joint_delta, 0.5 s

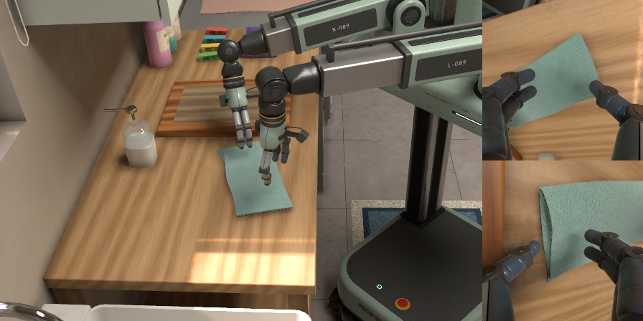R joints 30 82 50 28 -83 -95, 515 -306 33, 23 41 -88, 42 77 47, 53, tips 0 -36 145, 12 34 147, -12 35 146. L joints -25 93 165 4 -92 -127, 585 -96 100, -1 -7 -100, 88 47 -4, 65, tips 0 42 145, 12 -41 147, -12 -40 146. Torso joints 682. Camera 1302 800 1051, -45 -64 -62, -77 63 -9

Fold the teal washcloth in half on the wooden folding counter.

R500500500500500500499t500501500i500500500m500500500 L456483520508514305501t500500500i500500500m500499500
